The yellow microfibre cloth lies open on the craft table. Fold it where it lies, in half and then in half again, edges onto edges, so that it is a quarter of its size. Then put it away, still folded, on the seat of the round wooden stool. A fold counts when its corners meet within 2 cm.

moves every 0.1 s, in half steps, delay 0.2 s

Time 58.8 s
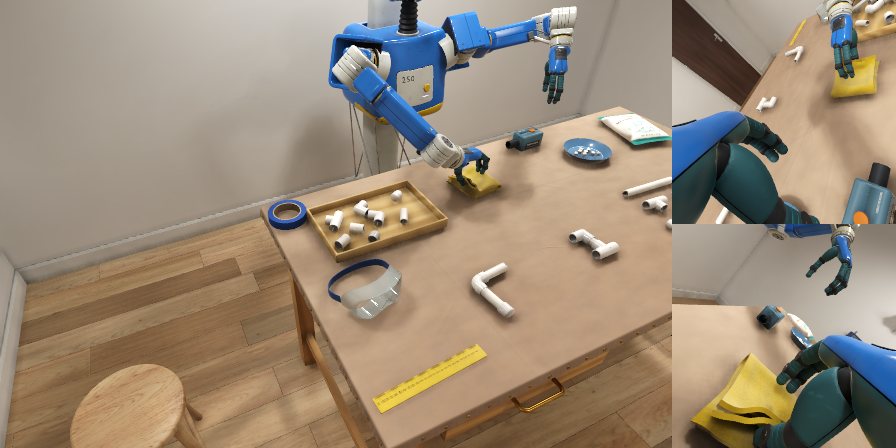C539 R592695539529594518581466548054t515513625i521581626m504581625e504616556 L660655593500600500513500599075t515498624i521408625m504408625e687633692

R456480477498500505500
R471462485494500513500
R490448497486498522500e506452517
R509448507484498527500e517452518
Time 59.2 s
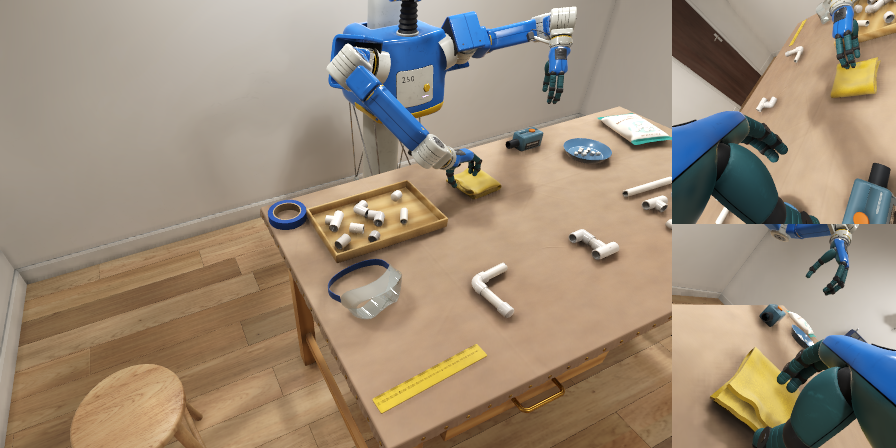C539 R584693534527595517582468548054t515512625i521581626m504582625e500615557 L660655593500600500513500599075t515498624i521408625m504408625e687633692

R519458512484500527500e527458516
R524470513485500524500e532464514
R522480514486500522500e536470513
R514488510490500514500
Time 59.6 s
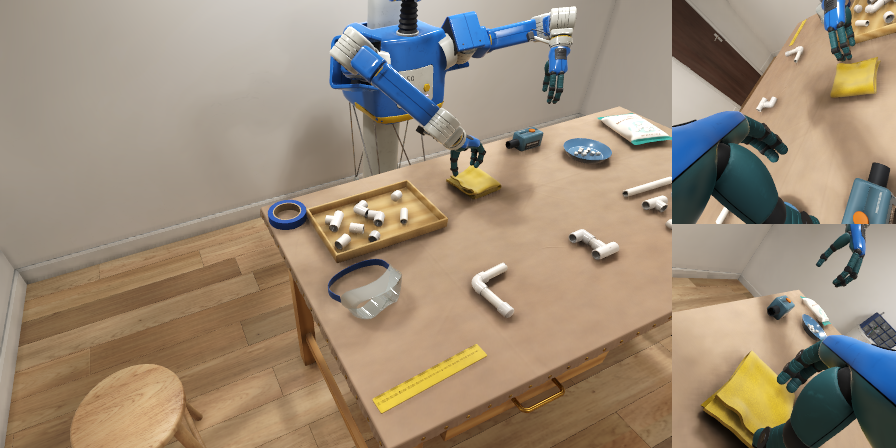C539 R585684535509599506585489551054t515512625i521581626m504582625e503605561 L660655594500600500513500599075t515498624i521408625m504408625e687633692

hold
hold
R498498501500500500500
R498498501
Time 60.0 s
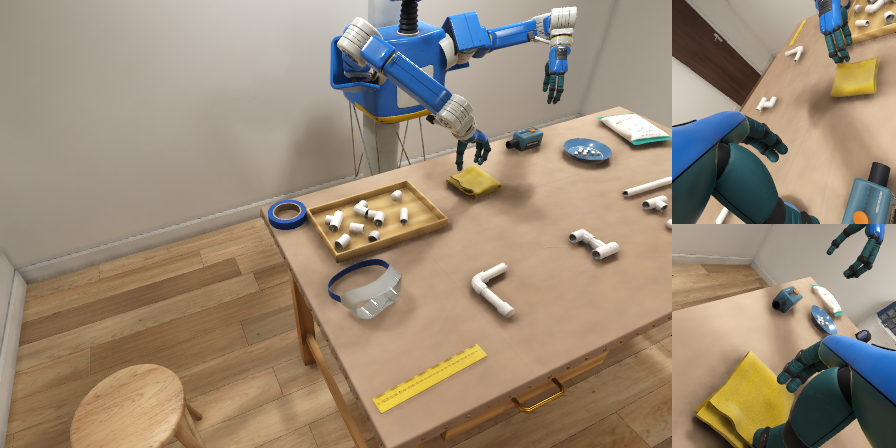C539 R588682536500600500586500551054t515512625i521581626m504582625e508600563 L660655594500600500513500599075t515498624i521408625m504408625e687633692

hold
R507514508
R522540516500498500500
R530558519
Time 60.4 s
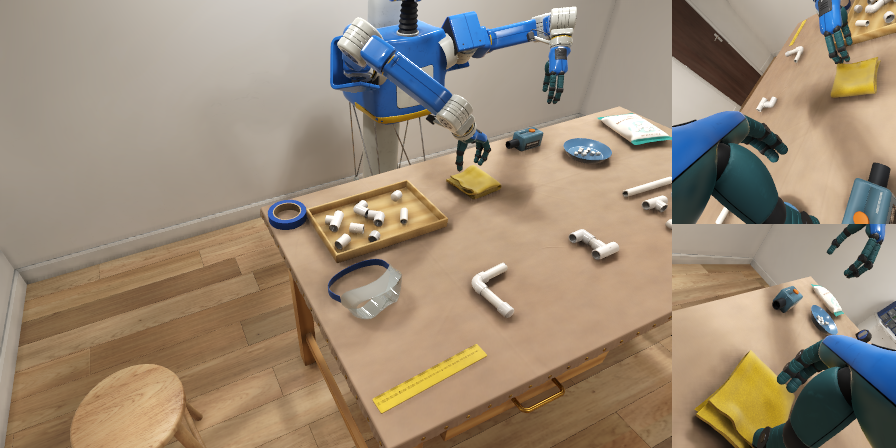C539 R588683536500600500586500551054t515512625i521581626m504582625e508600563 L660655593500600500513500599075t515498624i521408625m504408625e687633692

R526560514
R514554510
R504544505
R499528503
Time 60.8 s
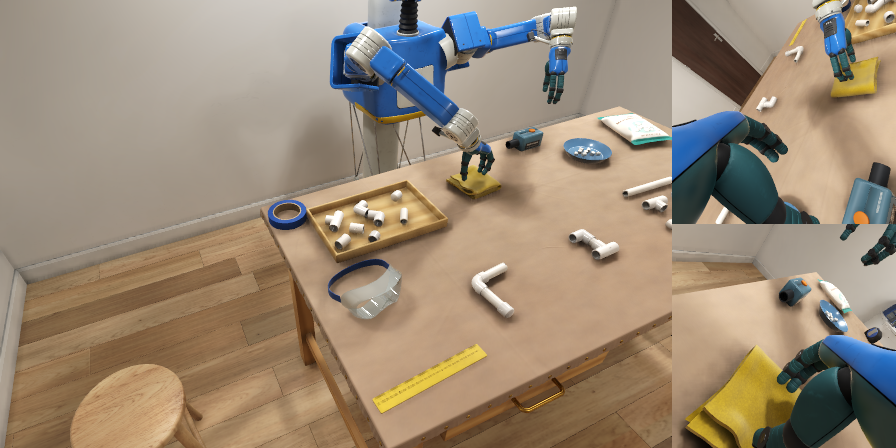C539 R594695539499600500585500552054t515512625i521581626m504582625e513605560 L660655593500600500513500599075t515498624i521408625m504408625e687633692

R498514501
R496506501
hold
hold
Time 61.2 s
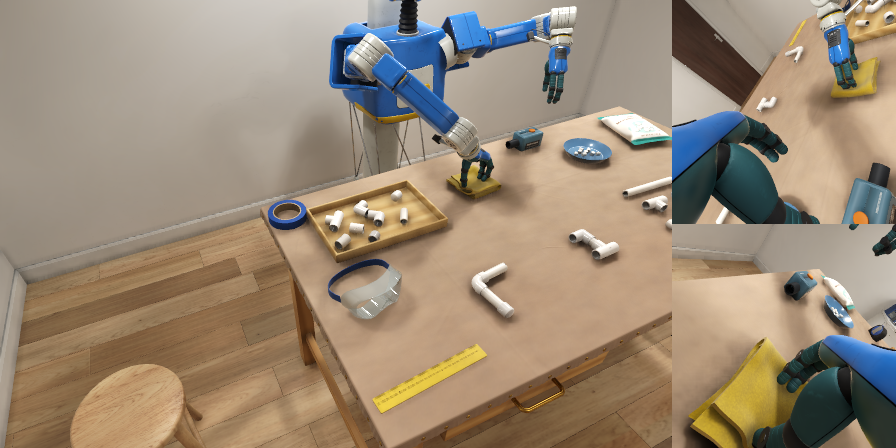C539 R594700540500600500585500552054t515512624i521581626m504582625e515609559 L660655594500600500513500599075t515498624i521408625m504408625e687633692

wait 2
Rm499499500
hold
Rt500505500i500495500m500495500
hold
R498504501i500495500m500495500
Rt500505500i500495500m500495500
R496504501i500494500m500495500
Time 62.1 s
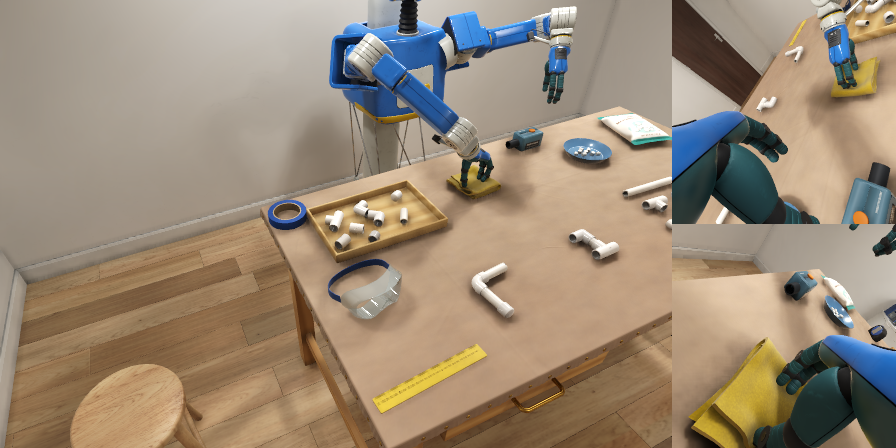C539 R594700540500600500585500552050t515514625i521579626m504579625e515609559 L660655594500600500513500599075t515498624i521408625m504408625e687633692

Rm500495500
Rt500505500i500494500m500495500
R496504499i500493500m500495500
Rt500506500m500495500
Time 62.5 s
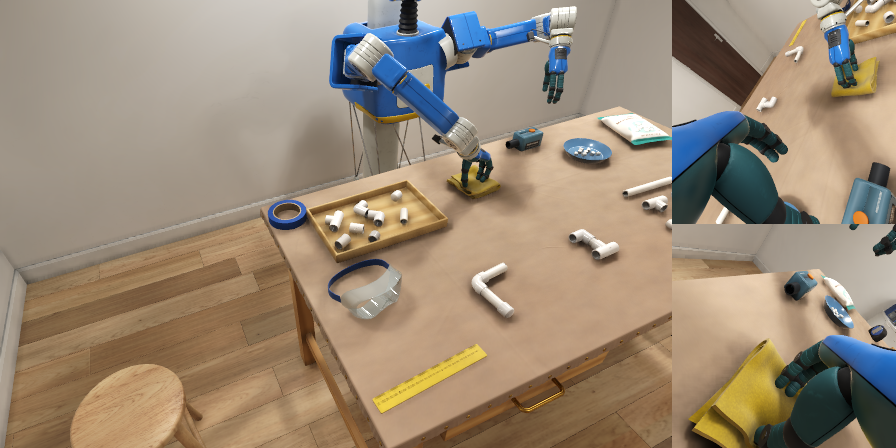C539 R594700540500600500585500552045t515515625i521575626m504575625e515609559 L660655594500600500513500599075t515498624i521408625m504408625e687633692

Ri500492500m500494500
Rt500507499i500492499
Ri500492499m500494499
Rt500507499i500492499m500494499
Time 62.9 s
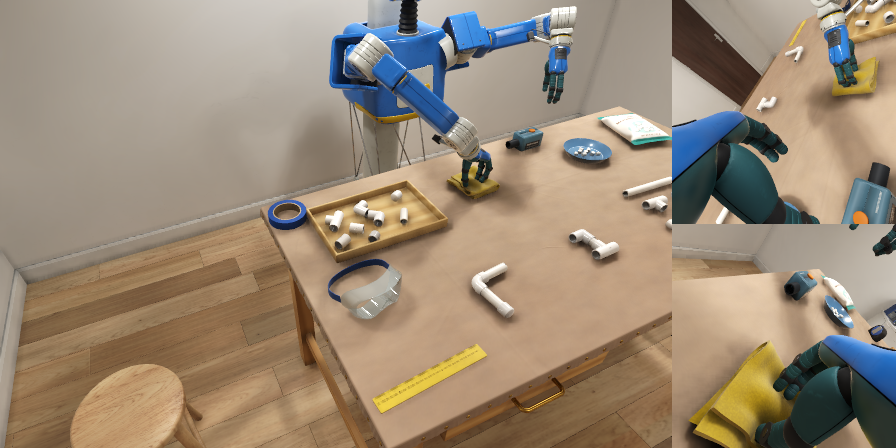C539 R594700540500600500585500552038t515517625i521569626m504570626e515609559 L660655594500600500513500599075t515498624i521408625m504408625e687633692

Ri500493500m500494500
Rt500505500i500494500m500495500
R496506501t500505500i500493499m500495500
Rt500506500i500491499m500494500
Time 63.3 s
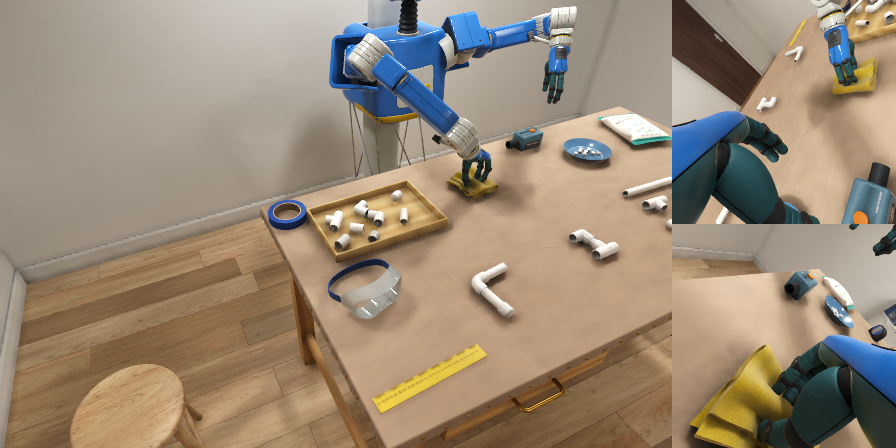C539 R594700540500600500585500552028t515521624i521562626m504565626e515609559 L660655594500600500513500599075t515498624i521408625m504408625e687633692

R496504499t500502500m500494500
Ri500498499m500494499
Ri500499499m500493499
Rm500493499
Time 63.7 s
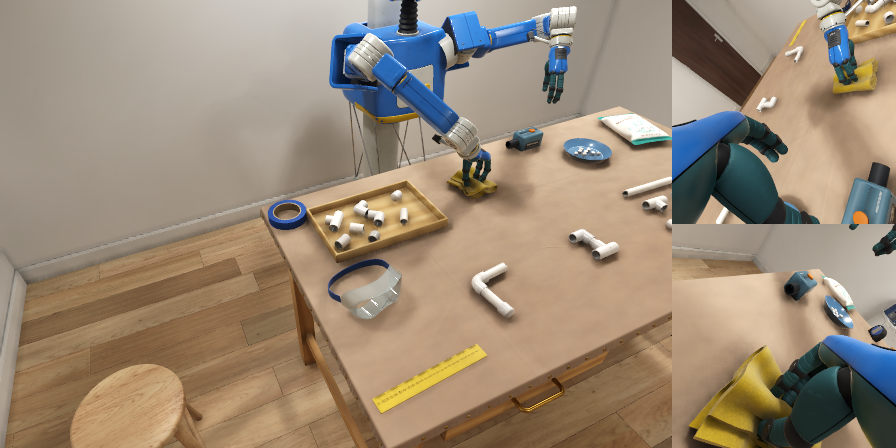C539 R595700540500600500585500552023t515521625i521557626m504560626e515609559 L660655594500600500513500599075t515498624i521408625m504408625e687633692

hold
Rt500507499i500497499m500498499
Rt501512498i500494498m500497498
Rt501517497i499491497m500495497
Rt501518496i499491497
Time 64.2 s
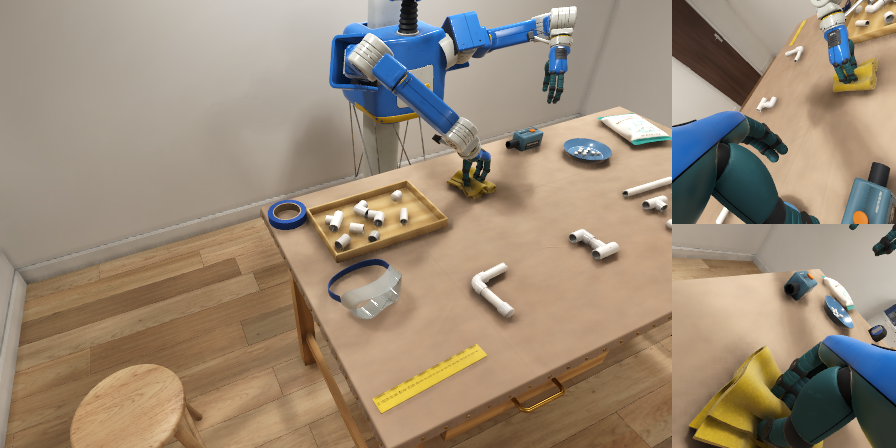C539 R595700540500600500585500552021t515521625i521557626m504556626e515609559 L660655594500600500513500599075t515498624i521408625m504408625e687633692

hold
R496504501i500492497m501495498
hold
Rm501494498
Rt501514497m500494498
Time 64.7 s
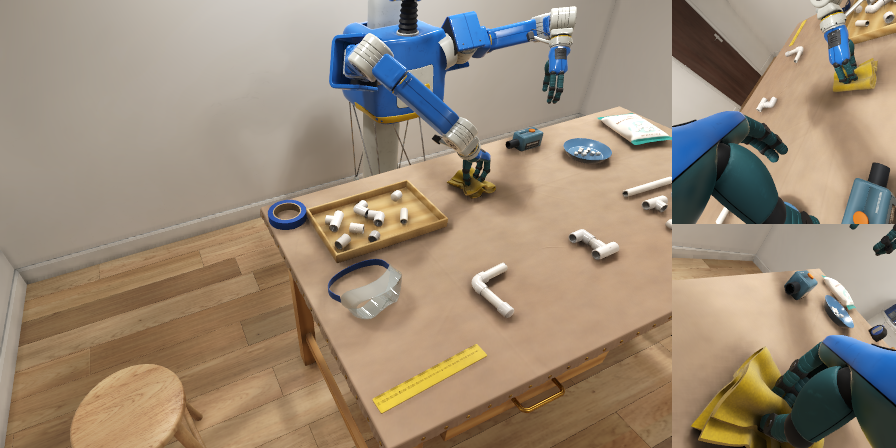C539 R594700539500600500585500552014t516527624i522555625m504556625e515609559 L660655594500600500513500599075t515498624i521408625m504408625e687633692

R497490503i499491497
R500464506502502499500
R505438507502506499500m500494497
R506420506500508500500t500514497i499491497m500493498
R498412507500510500500
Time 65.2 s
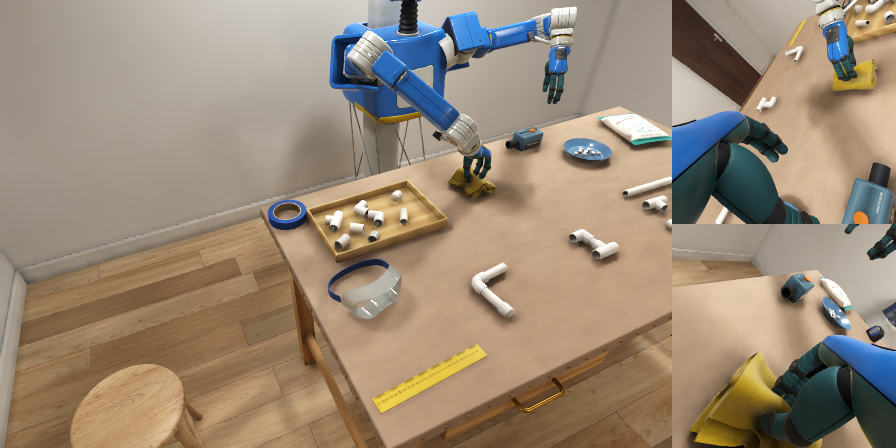C539 R595696540500600501586499551013t516527624i522555625m504556626e514608559 L660655593500600500513500599075t515498624i521408625m504408625e687633692

R486412509500512500500i499490497
R470420506500522500500t501515496m501493497
R455426505501534502500t501516496i499490497e435452533
R444432504501542502500i499490496m501493497e421462534
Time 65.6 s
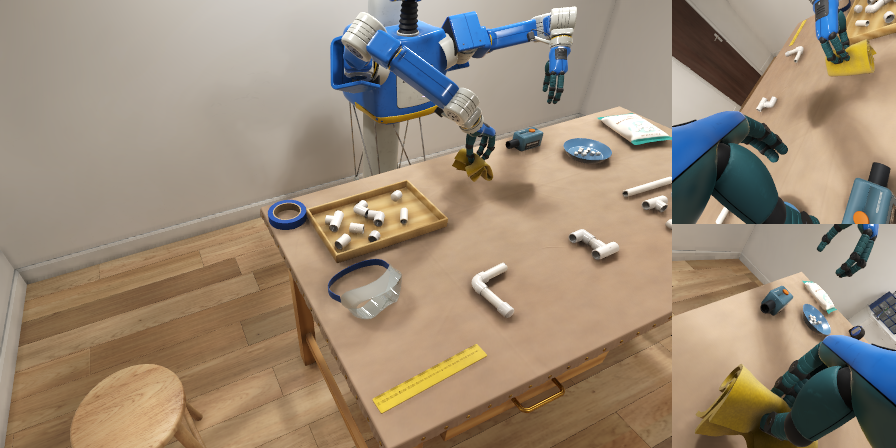C539 R594678541500600500590500544012t515527625i521554626m503555626e511597564 L660655593500600500513500599075t515498624i521408625m504408625e687633692

R438438505500544500500e415470536
R437446503500540500500i499490496e419478536
R442454503500534500500e429486533
R458466502500524500500e452494525
